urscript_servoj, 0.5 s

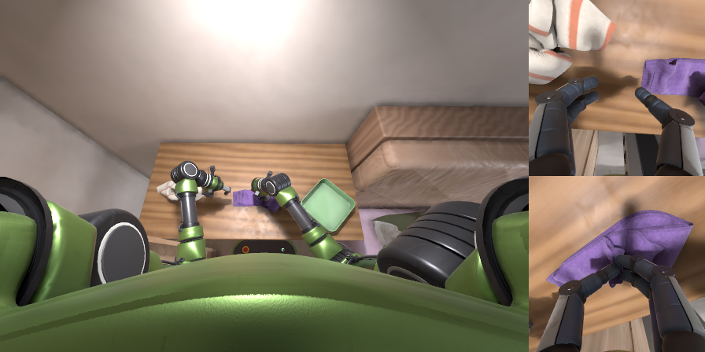R joints -33 -10 102 23 -58 143, 374 14 827, 0 0 -100, -44 -90 0, 0, tips 0 -4 140, 12 7 144, -12 7 144. L joints 12 -13 110 40 -103 85, 373 216 864, 0 0 -100, 0 -100 0, 51, tips 0 35 146, 12 -34 146, -12 -33 146. Torso joints 714. Base. Head 0 66. Camera 91 1 1696, 41 0 -91, 0 -100 0
servoj([-0.5783, -0.1807, 1.7770, 0.3997, -1.0072, 2.4938]) # right
rq_move(255) # right
set_thumb([0.000, -0.004, 0.140]) # right
set_index([0.012, 0.007, 0.144]) # right
set_middle([-0.012, 0.007, 0.144]) # right
servoj([0.2169, -0.2240, 1.9237, 0.6978, -1.8034, 1.4834]) # left
rq_move(152) # left
set_thumb([0.000, 0.035, 0.146]) # left
set_index([0.012, -0.034, 0.146]) # left
set_middle([-0.012, -0.033, 0.146]) # left
set_torso([0.714])
set_base([0.000, 0.000, 0.0000])
set_head([-0.0004, 1.1517])

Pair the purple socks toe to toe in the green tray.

servoj([-0.5146, -0.2534, 1.8317, 0.5219, -0.9560, 2.3679]) # right
set_thumb([0.000, 0.007, 0.134]) # right
set_index([0.012, -0.003, 0.139]) # right
set_middle([-0.012, -0.004, 0.139]) # right
set_index([0.012, -0.033, 0.146]) # left
set_head([0.0013, 1.1509])
